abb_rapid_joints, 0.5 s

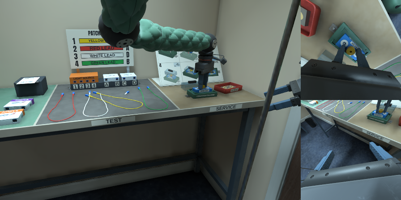R joints -23 6 2 126 55 -66 117, 498 -138 97, 49 71 -51, 84 -53 8, 110. L joints 54 16 -74 73 55 -84 97, 827 -22 51, 0 0 -100, -68 73 0, 35. Torso joints 942. Base. Camera -96 322 341, 93 -8 -36, -8 -100 1
T_ROB_R: MoveAbsJ [-23.1,6.0,1.6,125.7,54.7,-66.3,116.7], vmax, fine, tool0;
T_ROB_R: g_MoveTo 110.0;
T_ROB_L: MoveAbsJ [53.6,16.3,-73.8,73.3,55.2,-83.7,96.7], vmax, fine, tool0;
T_ROB_L: g_MoveTo 35.2;
Set_torso [942.3];
Set_base [0.0,0.0,0.0];

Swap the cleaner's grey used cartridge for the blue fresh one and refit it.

T_ROB_R: MoveAbsJ [-23.1,5.9,1.6,125.6,54.8,-66.2,116.6], vmax, fine, tool0;
T_ROB_L: MoveAbsJ [54.3,16.5,-75.1,73.4,56.1,-82.9,92.2], vmax, fine, tool0;
T_ROB_L: g_MoveTo 0.2;
Set_torso [943.4];
